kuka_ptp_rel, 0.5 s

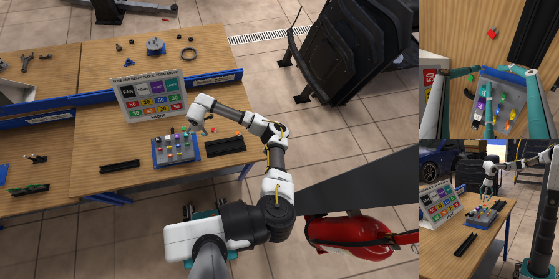R joints 63 28 -70 93 -125 91 74, 558 -38 104, 21 -1 -98, -94 26 -21, 46, tips 0 -29 200, 25 15 200, -25 15 199. Torso joints 495. Base. Camera 36 -17 1137, 40 -7 -91, -18 -98 0

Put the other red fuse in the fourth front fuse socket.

PTP_REL {A1 -4.32, A2 1.63, A3 7.66, A4 -5.85, A5 0.87, A6 2.35, A7 28.78}
GRIP(46.3)
